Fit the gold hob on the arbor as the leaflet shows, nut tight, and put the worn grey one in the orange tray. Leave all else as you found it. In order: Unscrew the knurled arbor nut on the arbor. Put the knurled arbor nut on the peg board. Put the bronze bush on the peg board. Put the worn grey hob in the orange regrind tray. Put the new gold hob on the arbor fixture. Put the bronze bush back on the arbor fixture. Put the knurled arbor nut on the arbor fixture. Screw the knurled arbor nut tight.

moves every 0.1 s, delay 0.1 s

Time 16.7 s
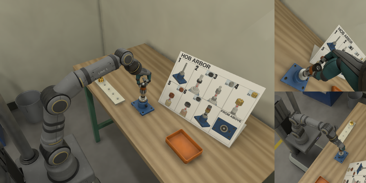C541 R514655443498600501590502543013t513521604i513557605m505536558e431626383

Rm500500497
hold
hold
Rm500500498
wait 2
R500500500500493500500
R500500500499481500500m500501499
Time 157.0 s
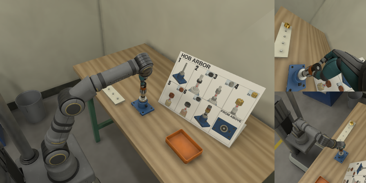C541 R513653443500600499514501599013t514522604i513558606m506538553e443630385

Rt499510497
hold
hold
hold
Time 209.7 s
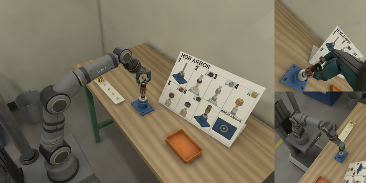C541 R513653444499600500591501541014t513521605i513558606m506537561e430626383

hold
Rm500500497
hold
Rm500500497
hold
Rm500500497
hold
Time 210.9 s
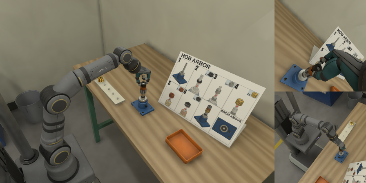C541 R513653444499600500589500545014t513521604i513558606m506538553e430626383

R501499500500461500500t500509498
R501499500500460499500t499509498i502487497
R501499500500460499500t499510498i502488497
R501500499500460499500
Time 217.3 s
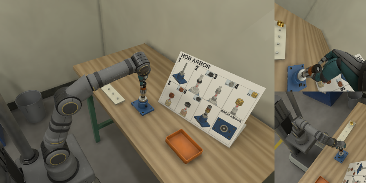C541 R513653444500600499533501594020t513516605i513562605m506536562e439628384

R501499500501540500500
R501499500501540500500
R501500500500540500500
R501500500500538500500
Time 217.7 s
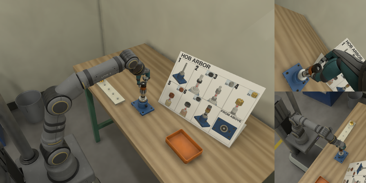C541 R513653443500600500572500570020t513516605i513562605m506536562e432626382

R501499500500527500500
R501499500
hold
hold
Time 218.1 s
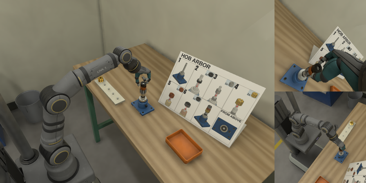C541 R513653443500600500591500541020t513516605i513562605m506536562e430626383

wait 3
Rt499505500i500496500
hold
Rt500505500i500496500
Rt500505500i500501500m499500501
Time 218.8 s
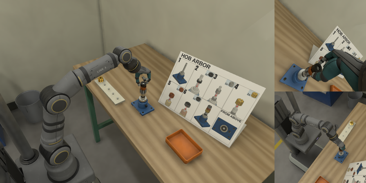C541 R513653443500600500591500541016t512519605i512560605m506536562e430626383

Rt501503499i501497499
Rt501507498i501492498m500500498
Rt501508498i501491498
Rm500500497
Rm500500497
hold
Rm500500497
hold
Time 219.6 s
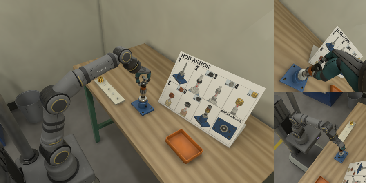C541 R513653443500600500591500541014t513521604i513559605m505536557e430626383

hold
Rm500500498
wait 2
R501500500500493500500m500501498
R501500500500481500500
R501499499500469500500
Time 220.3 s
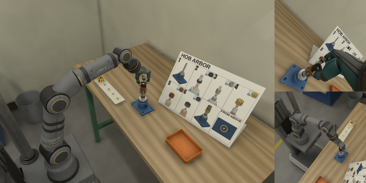C541 R513653443500600500591500542014t513521604i513559605m505537554e430626383

R501499499500463500500
R501499499500461500500
R501500500500460499500t499508498i501492499
R501500500500460499500
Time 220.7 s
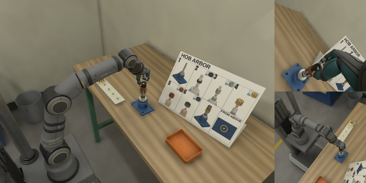C541 R513653443500600499569501573014t514521604i513558605m505537553e432626382

R501500500500460500500
R501500500500460500500
R501500500500466500500
hold
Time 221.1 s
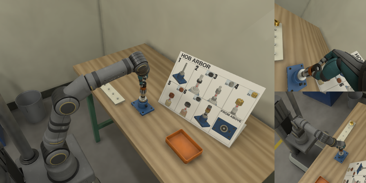C541 R513653444501600499529501596015t514520604i513558605m505537553e440629384

R501500500500491500500
hold
hold
hold
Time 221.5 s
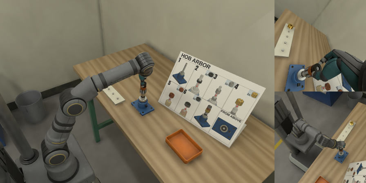C541 R513653444502600500511500599015t514520604i513558605m505537553e445631385

Rt498510498
hold
R501499500
hold
R501498500
hold
hold
R501500500
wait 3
Rt497509498
hold
hold
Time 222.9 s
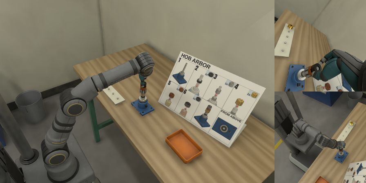C541 R513653444501600499511500599015t514520604i513558605m505537553e445631385

hold
hold
Rt500509498i501492498
hold
hold
R500500499
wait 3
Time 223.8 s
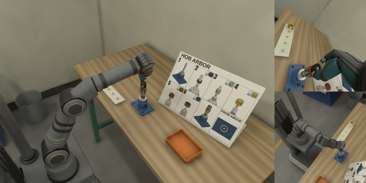C541 R513653444501600499511500599015t514520604i513558605m505537553e445631385

hold
Rt500504499i501496499
Rt500499500i500499500
Ri500501500
Rt500498500i500501500
Rt500498500i500502500
Rt500498500
hold
Ri500501500m500499503
Rt499499500m500500505
Rm500500505
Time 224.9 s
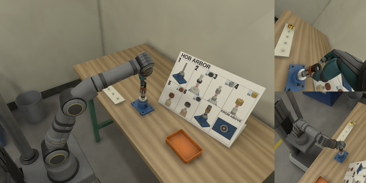C541 R513653443501600499511500599019t514517604i513561605m505537555e445631385

Rm500500505
Rt499500500m500500504
Rm500500503
hold
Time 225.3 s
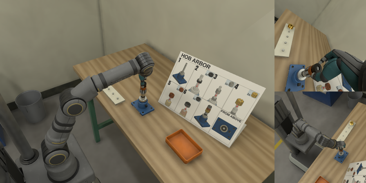C541 R513653443501600499511500599020t513517604i513562605m505537561e445631385

R500500500500507500500m500500501
R501500500500519500500m500500501
R500500501500531500500
R500499500500538500500
R500499500501540500500
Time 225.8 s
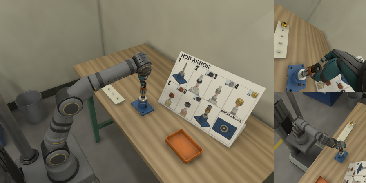C541 R513653443501600499528501596020t513517604i513562605m505537562e441629384

R501499500501540500500
R501500500501539500500
R501500500500539500500
R500499500500540500500
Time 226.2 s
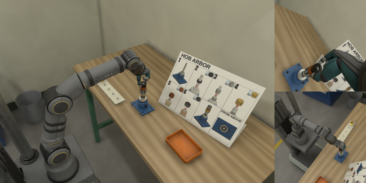C541 R513653443500600499568500573020t513517604i513562605m505537562e432626382

R501499500500533500500
R501499500500521500500
hold
hold
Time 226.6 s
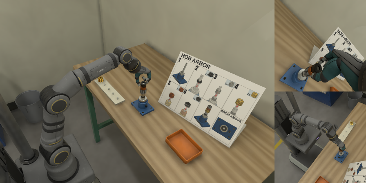C541 R513653443500600500591500542020t513517604i513562605m505537562e430626383

hold
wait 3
Rt500505500i500495500
hold
Rt500505500i500495500
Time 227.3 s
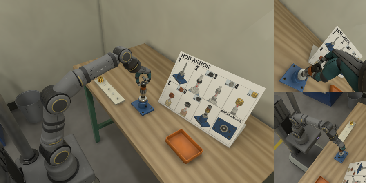C541 R513653443500600499592500540017t513519604i513560605m505537562e430626383

Rt500501500i500498500
Rt501505499i501494499m500500499
Rt500509498i501490498m500500497
Rt501509498
Rt501510498i501489497m500500497
Rt501510498m500500497
hold
Rm500500497
hold
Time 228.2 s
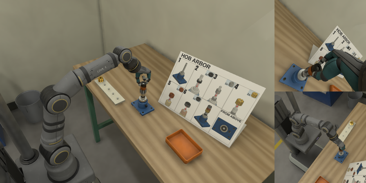C541 R513653443500600499591500540014t512520605i513557605m505537557e430626383

hold
Rm500500498
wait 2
R500500500500493500500m500501498
R500500500500481500500
R500500500500469500500
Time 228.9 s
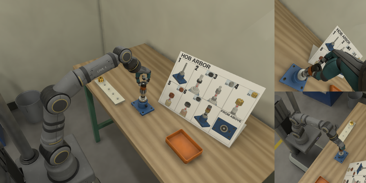C541 R513653443500600499591501542014t512520605i513557605m505537553e430626383

R500499500500463500500
R501499500500461500500
R501499500500460500500
R501500500500460499500
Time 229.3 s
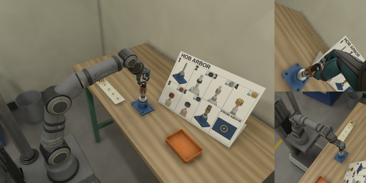C541 R513653443500600499569501572014t513521605i512558605m505538552e432626382

R501500500501459499500
R501499500500460500500
R501499500500467500500
R501500500500479500500t499510498
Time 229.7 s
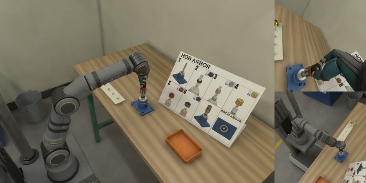C541 R513653444501600499529500596014t514520605i512557605m505538552e440629384

R500500500
hold
Rt498511498
hold
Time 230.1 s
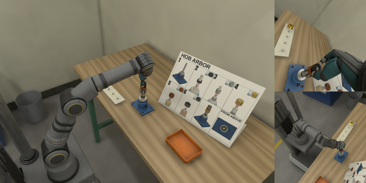C541 R513653444502600500511500599015t514520605i512557605m505538552e445631385

hold
R501499500
hold
R501498500
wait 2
R500500500
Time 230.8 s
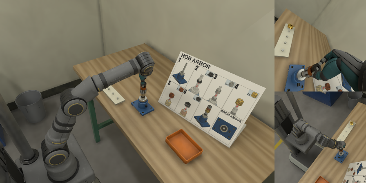C541 R513653444501600499511501599015t513520605i513557605m505538552e445631386

Rt498511497
hold
hold
hold
hold
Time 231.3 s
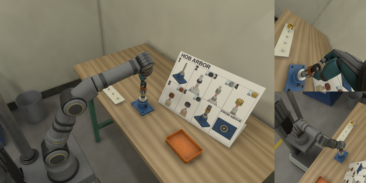C541 R513653444501600499511500599015t512520605i512557605m505538552e445631385

hold
hold
hold
Rt501511498
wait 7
Rt500507499i501494499
Rt500501500i500499500
Rt500499500i500501500
Rt500499500i500501500
Rt500498500i500502500
Rt500498500i500503500
Rt500497500
Rm500500502
Rt500499500m500499505
Rt500501500
